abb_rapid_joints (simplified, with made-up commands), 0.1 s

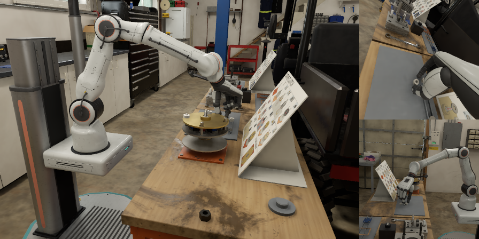R joints -12 14 99 27 52 -84, 627 236 27, 2 2 -100, 53 85 3, 16, tips 21 40 176, 22 93 178, 9 62 105, -14 58 94, -30 56 84. Torso joints 317. Base. Camera 718 -954 419, -23 91 -33, 97 25 1
MoveAbsJ [-11.6,14.5,99.4,26.6,51.7,-84.1], v10, fine, tool0;
g_MoveTo 16.0;
Set_thumb [21.3,40.0,176.5];
Set_index [21.8,92.9,178.2];
Set_middle [9.2,61.6,105.0];
Set_ring [-13.9,57.6,93.7];
Set_little [-30.5,55.9,84.4];
Set_torso [317.2];
Set_base [0.0,0.0,0.0];

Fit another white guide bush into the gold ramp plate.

MoveAbsJ [-11.6,14.6,99.7,27.1,51.2,-84.4], v30, fine, tool0;
Set_thumb [21.4,39.9,176.4];
Set_index [21.6,93.0,177.4];
Set_middle [9.1,61.5,105.0];
Set_little [-30.3,56.0,84.3];
